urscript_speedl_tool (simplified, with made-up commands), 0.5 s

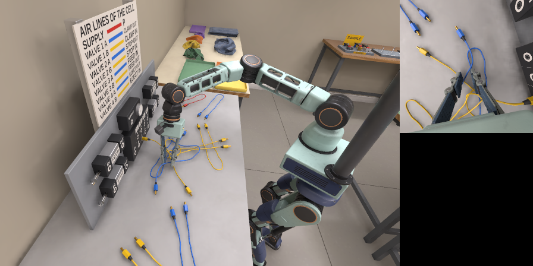R -74 651 624, -4 97 -24, -98 0 18, 25. Base. Camera 692, 5 62 78, 100 -8 0

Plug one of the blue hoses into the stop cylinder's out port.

speedl(in_tool([0.058, 0.000, -0.041, 0.00, 0.14, 0.00]), a=5)
rq_move(209)
set_base([0.000, 0.000, 0.000])
